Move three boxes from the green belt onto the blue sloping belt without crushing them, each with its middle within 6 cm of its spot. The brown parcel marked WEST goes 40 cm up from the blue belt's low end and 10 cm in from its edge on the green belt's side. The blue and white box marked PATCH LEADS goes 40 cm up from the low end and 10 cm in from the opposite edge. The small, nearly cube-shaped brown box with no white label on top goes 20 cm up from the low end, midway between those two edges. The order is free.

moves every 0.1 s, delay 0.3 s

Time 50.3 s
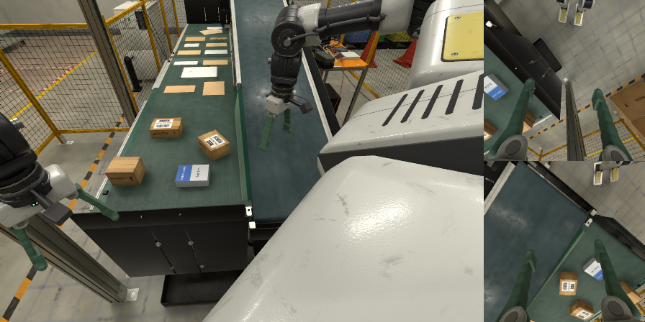C544 R527618398500600500435500424124e587515366 L416609303500600500435500424124e391519237

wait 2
R500499500 L500502500
L500504500
Re502505500 L500507500499500499500e497507502
L501510499e496510503
Re503510500 L501514499499500499500e496514503
Re503507500 L500513501499500499500e497512503
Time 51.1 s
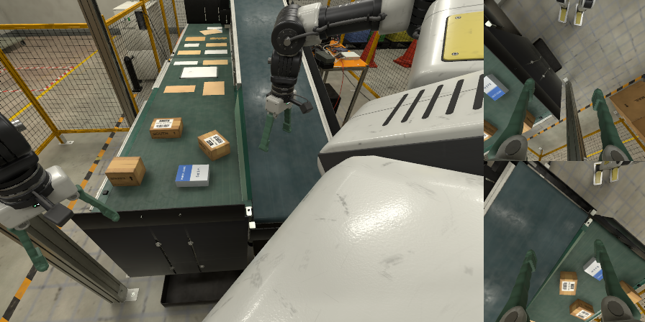C544 R527618398500600500435500424124e587515366 L416610303500600500435500424124e391519237

R501500500e502509501 L502520498498500498500e496518504
Re502511501 L502521498498500498500e495520504
Re502511500 L501522499498500498500e495520504
Re502513500 L502526498498500498500e494523504
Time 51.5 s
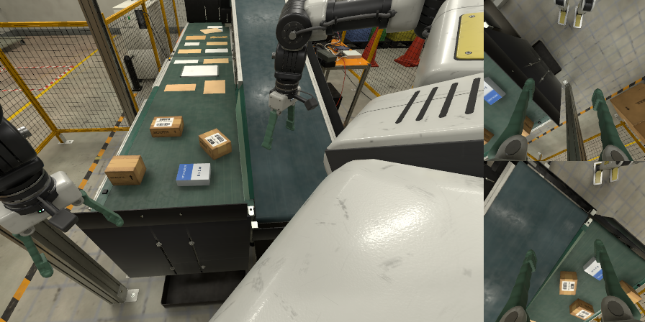C544 R530614396500600500435500424124e591514365 L419612301503600498435500424124e392520237

Re502513500 L502525498498500498500e494523504
Re501511500 L503525498498500497500e495524504
Re500509500 L503528497498500497500e495527504
Re499505498 L503529498498500498500e495527504
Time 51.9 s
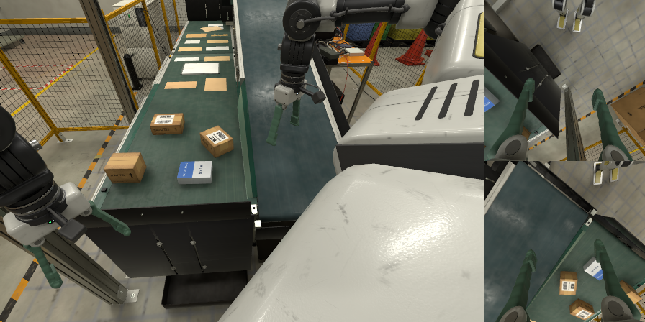C544 R533608394500600500435500424124e595514362 L422617297506600495435500424124e392524237

Re498503497 L503531497498500498500e495529504
Re498502496 L503530497498500498500e495529503
Re498501495 L503528497498500498500e496528503
Re498502495 L504531496498500497500e496530503
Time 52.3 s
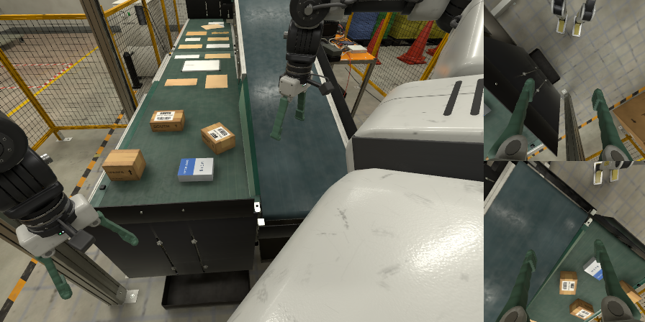C544 R535601392500600500435500424124e597512360 L426622295509599492435500424124e392529237

Re498502495 L504529497498500497500e496529503
Re497503494 L503530497498500498500e497529503
Re497503494 L504530497498500498500e497530503
Re497502494 L504529497e497529502
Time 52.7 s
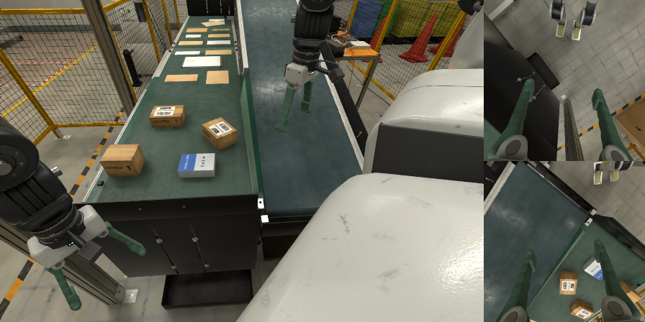C544 R537593390500600500435500424124e599505356 L430627291513598489435500424124e393534236

R500500500e497502493 L504528497499500498500e497527502
Re496503493 L504529497498500498500e497528502
Re496504493 L503528497498500498500e498528502
Re496503492 L503527498e498527502
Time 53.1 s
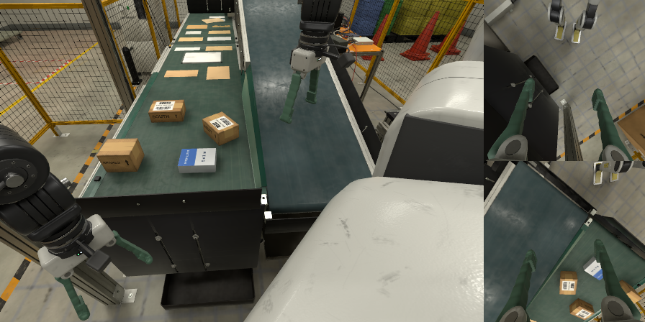C544 R539584388500600500435500424124e600497351 L433631288516598486435500424124e394538235

Re495503492 L502527498499500499500e497526502
Re495504492 L503526497499500498500e498526502
Re495504492 L503526497499500498500e498526502
Re495504492 L503526498499500499500e498526502
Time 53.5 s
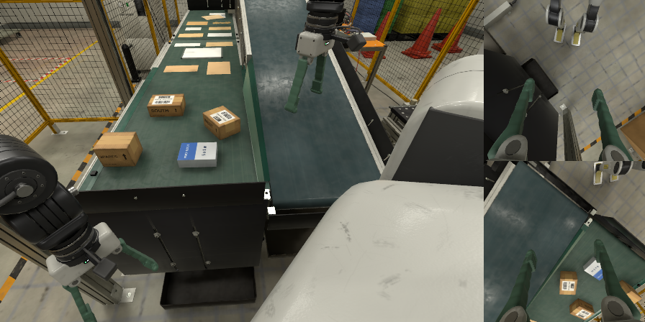C544 R541574387500600500435500424124e601489346 L437635285519597484435500424124e395540235

Re494504491 L502525498499500499500e498525502
Re494504491 L502524498499500499500e498525502
Re494504491 L502524498498500498500e498525502
Re493504491 L502524498e498524502
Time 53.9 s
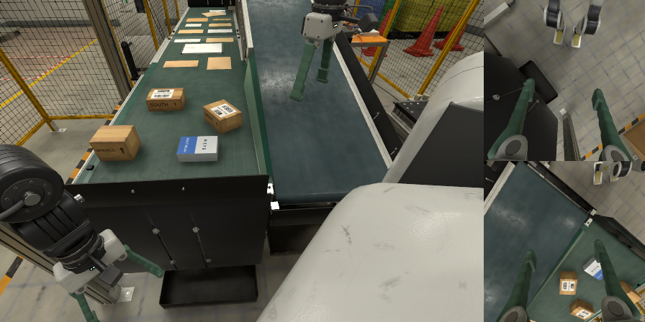C544 R543565385500600500435500424124e600482342 L440638282521596482435500424124e395543234

Re493505491 L502524498499500499500e497524502
Re492505491 L502523498499500499500e497524502
Re492505490 L502522499499500499500e497524502
Re491505490 L501522499499500499500e497523502
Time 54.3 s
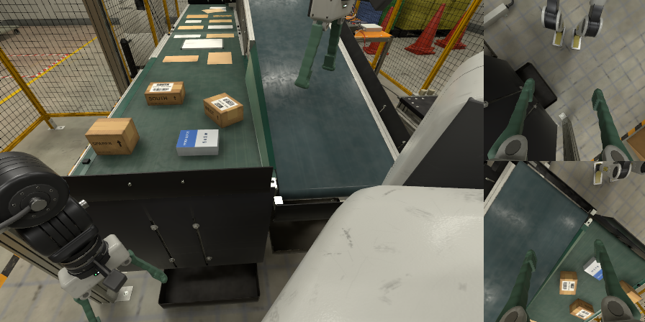C544 R544557384500600500435500424124e599476336 L442639280524595480435500424124e396546234

Re492505491 L501521499499500499500e497522502
Re492504492 L502520499499500499500e497520501
Re492504492 L502519499499500499500e497519501
R500501499e492504492 L501519499499500499500e497519501
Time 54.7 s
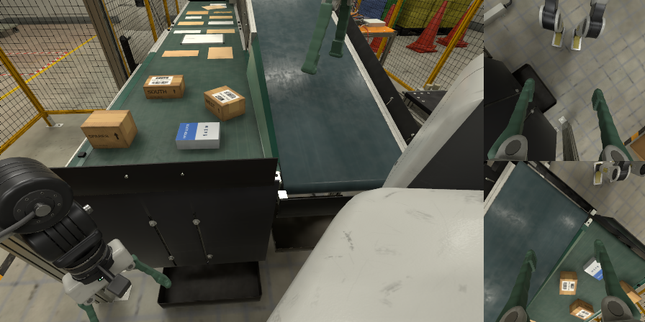C544 R546549382500600500435500424124e597469331 L445640278525594478435500424124e396548233

R500501500e492504493 L501518499499500499500e497518501
Re492504494 L501517499e498517501
Re492504494 L501515499499500499500e498516501
Re492503494 L501514499e498514501
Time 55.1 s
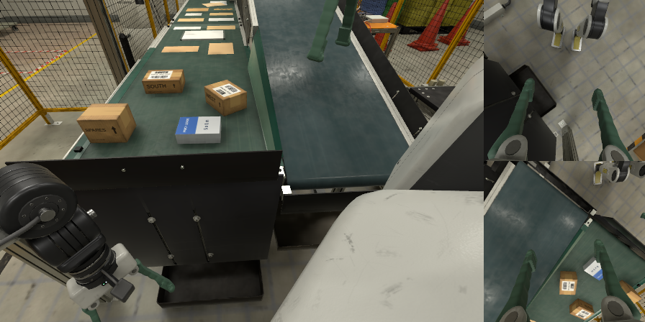C544 R548541381500600500435500424124e596464325 L447642276527593477435500424124e397549233

Re493503494 L501513499e498513501
Re493503495 L501511500500500499500e498512501
R500501500 L500510500e498510501
L500509500e499508501
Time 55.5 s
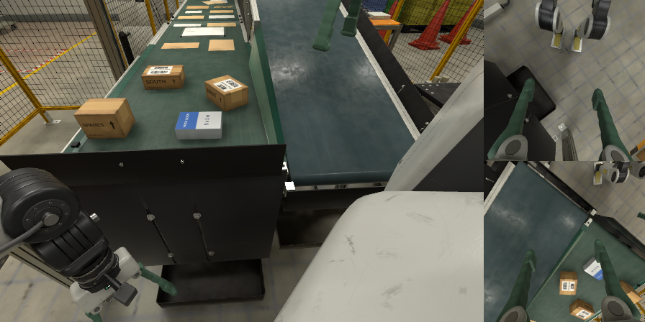C544 R549536380500600500435500424124e594460321 L449643275528593476435500424124e397550232

L501507499499500500500e500507501
L501505499e500506501
R500501500 L500504500
hold
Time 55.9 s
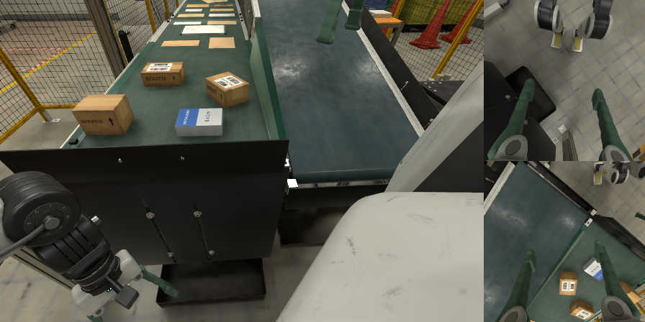C544 R550532379500600500435500424124e592458319 L450644274529593476435500424124e397551232

hold
hold
R489508503500497500500e493497499
R477515506500494501500e490499505
R466522508501491501500e491506515
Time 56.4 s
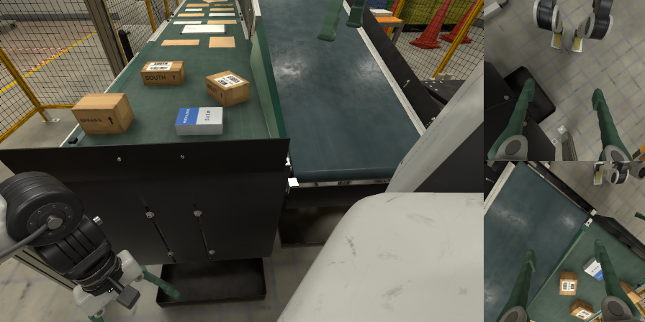C544 R550531379500600500435500424124e592458318 L450644274529592475435500424124e398552232

R460526511501489502500e491512524
R458528511501488503500e490515529
R457528511501488503500
R456529511501489503500
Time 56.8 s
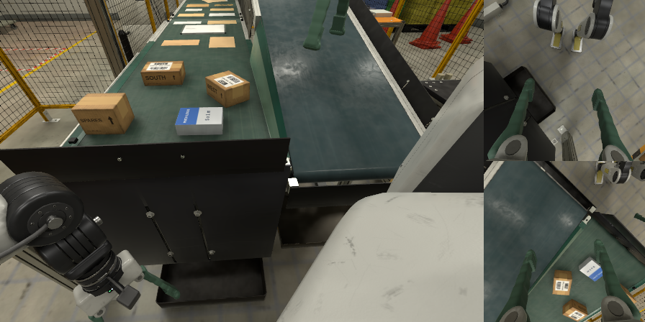C544 R541537381499600500441500419124e588458322 L450644274529592475435500424124e398552232

R455528512501489503500e481516526
R456528512501489504500e481520529
R456528512501489504500e480521527
R456527511502489504500e477522526
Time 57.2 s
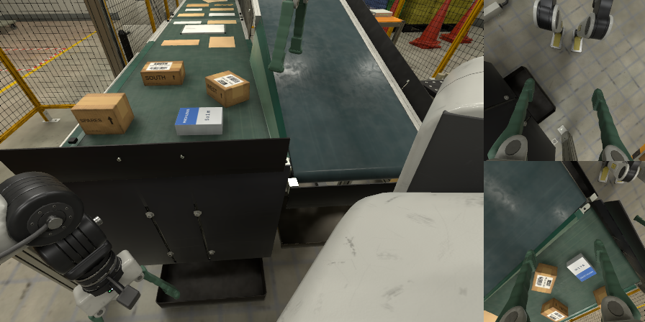C544 R522550386497600501456499410124e579463333 L450644274529592475435500424124e398552232

R455526511502489503500e474523524
R455527512501489503500e471523522
R456527512501489504500e470523520
R456526512501489504500e470526519
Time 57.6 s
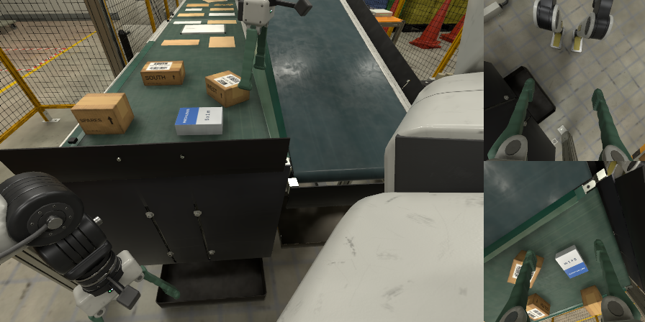C544 R503562390492600501472499404124e568472345 L450644274529592475435500424124e398552232

R456526512501489503500e466525515
R456527512501490503500e465525512
R458527510501490503500e467525510
R468524508501492503500e475521507
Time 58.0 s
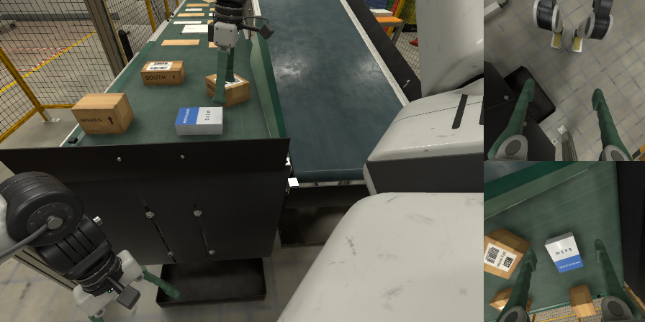C544 R484573395489599500489498401124e554482353 L450644274529592475435500424124e398552232

R479519506501495502500e484515504
R490510503e494509503
R496502501
hold
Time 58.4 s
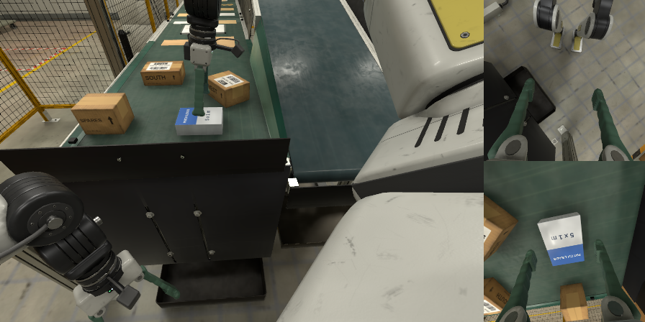C544 R468584398486599498502498400124e538492357 L450644274529592475435500424124e398552232

hold
R499509498501500501500
R498518496
R498524497
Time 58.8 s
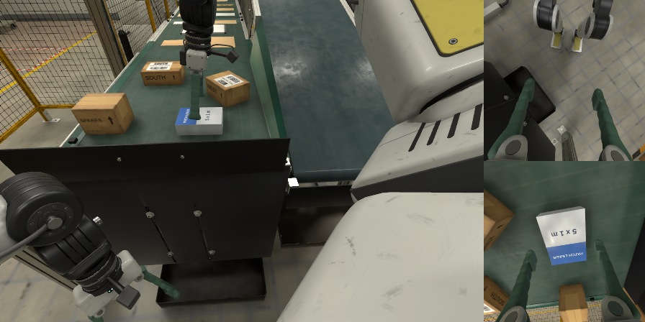C544 R464587400485599498505499400124e536494358 L450644274529592475435500424124e398552232

R498525499
R498521500
R499515500
R500508500
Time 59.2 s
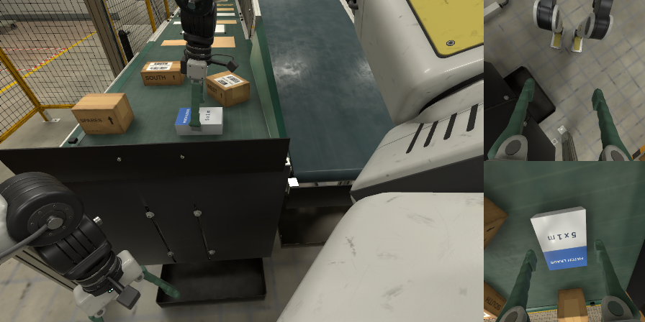C544 R463594399484599499505500400124e537497359 L450644274529592475435500424124e398552232

R500503500
hold
hold
R500500500500501500478
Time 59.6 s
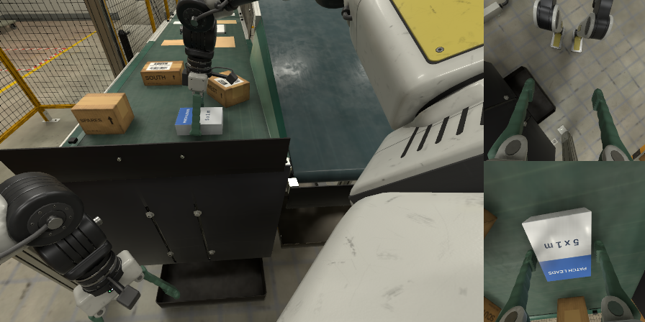C544 R463601399484599499505500400124e537501361 L450644274529592475435500424124e398552232

hold
R500500500500500500500
hold
hold
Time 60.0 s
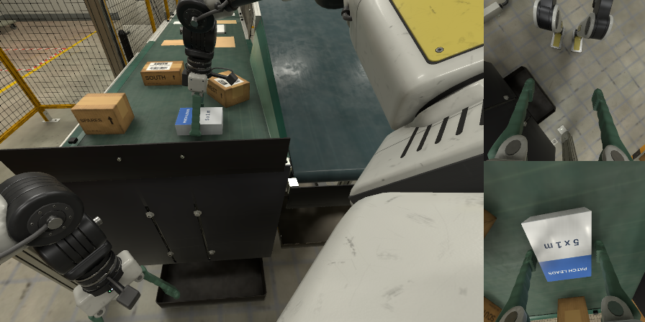C544 R463601399484599499504500400123e536501361 L450644274529592475435500424124e398552232

R500500500500500500494
hold
hold
R500500500500500500506
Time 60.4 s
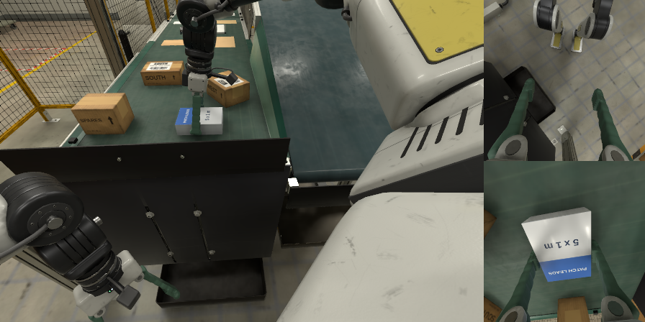C544 R463601399484599499504500400105e537501361 L450644274529592475435500424124e398552232

hold
hold
hold
hold
hold
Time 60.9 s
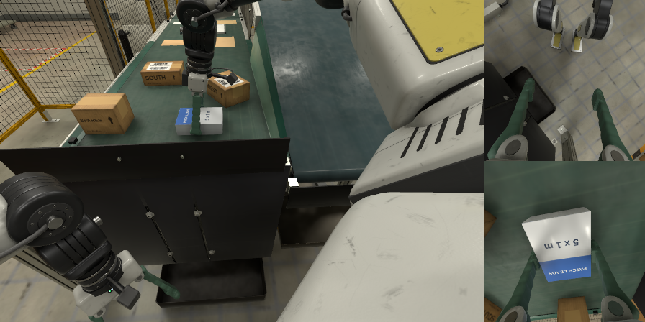C544 R463601399484599499504500400104e537501361 L450644274529592475435500424124e398552232

R502487501500498500500
R505473501500495499500
R513462502500491498500
R521459503501488498500
R525466504501488498500
R524478504500490498500
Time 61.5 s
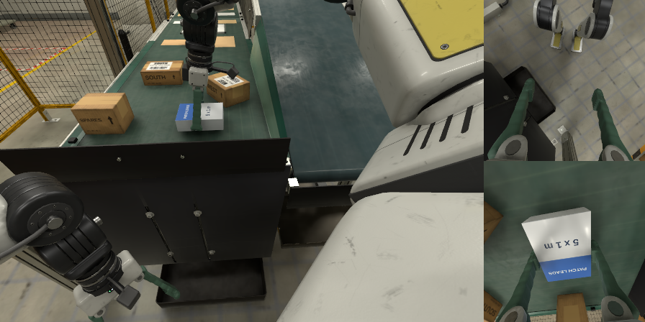C544 R463597399484599499507500400104e537498359 L450644274529592475435500424124e398552232

R515490503
R505497502500499499500
hold
hold
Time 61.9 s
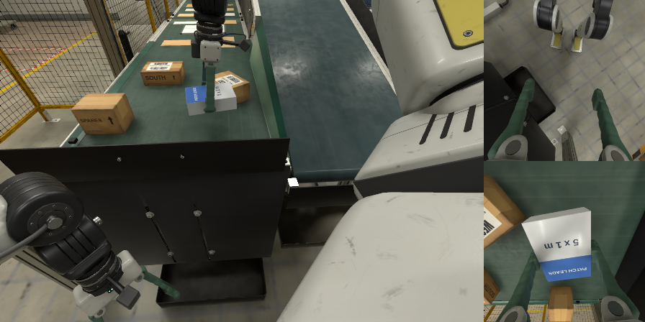C544 R473581400487599497525501403104e542489356 L450644274529592475435500424124e398552232

R514493502501495499500
R529487505501490498500
R541485508501488498500
R548487509501486497500
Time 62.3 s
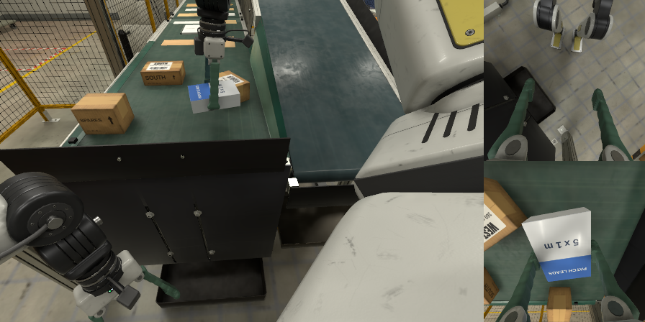C544 R475581401488599497526500403104e542488356 L450644274529592475435500424124e398552232

R551490510501485497500
R551492511502484497500
R552494511502484497500
R552494512502485497500
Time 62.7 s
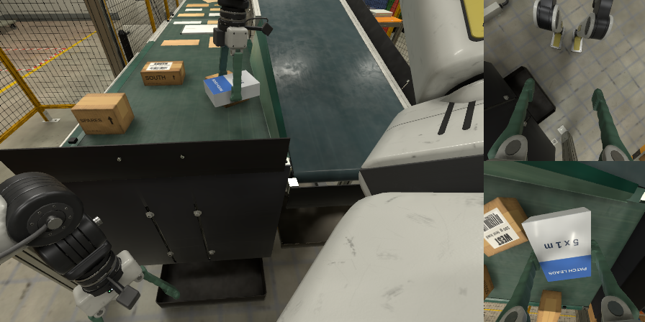C544 R488576404490600497540501408104e552483354 L450644274529592475435500424124e398552232

R551495513502485497500
R551495514502485497500
R551496515502485497500
R550496516503485497500
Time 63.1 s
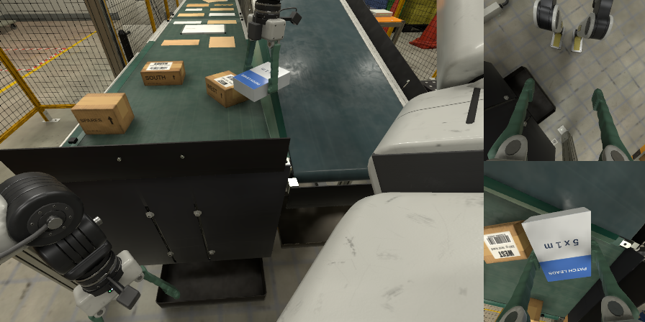C544 R511573409494600498561502421104e563479351 L450644274529592475435500424124e398552232

R550496517503485497500
R550496518503485497500
R549497520503485498500
R549498521503485498500
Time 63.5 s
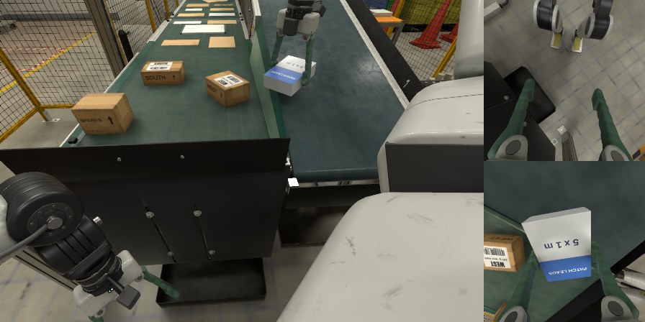C544 R536571416498600501580502440104e572477349 L450644274529592475435500424124e398552232

R548499521503485498500
R548499521503485498500
R548499522503485499500
R547499523503485499500
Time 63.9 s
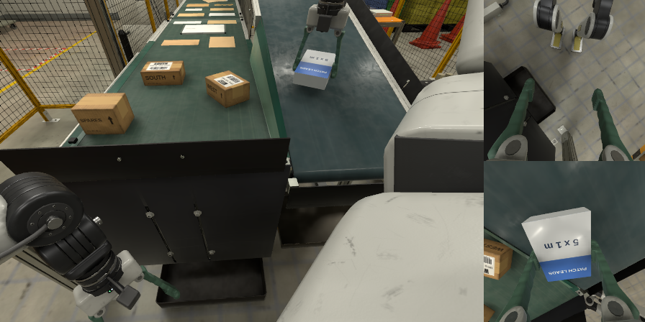C544 R558570425500600504592502460104e577477348 L450644274529592475435500424124e398552232

R546501523503486499500
R543502521503487499500
R538503519503488499500
R532504516503490499500
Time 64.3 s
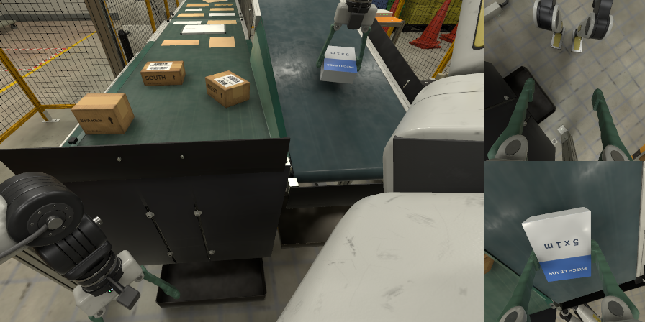C544 R577570434500600507598502480104e580481350 L450644274529592475435500424124e398552232

R520510513
R509515509501498500500
R503514506
R500509504
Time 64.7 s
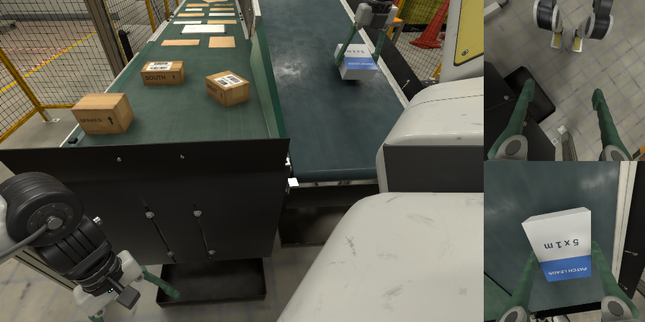C544 R596571444499599511600501501104e582489354 L450644274529592475435500424124e398552232

R499504501
hold
hold
R500500500
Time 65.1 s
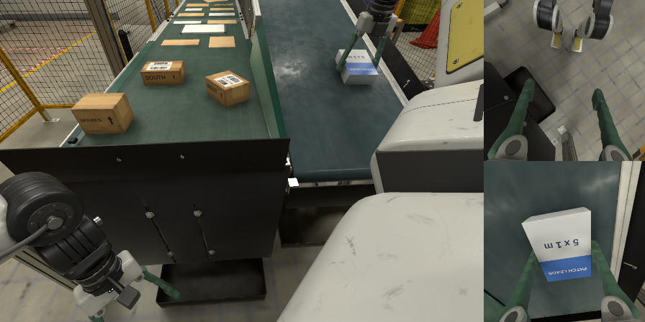C544 R598577447498599511600501503104e583494357 L450644274529592475435500424124e398552232

R500501500500500500520
hold
hold
hold
hold
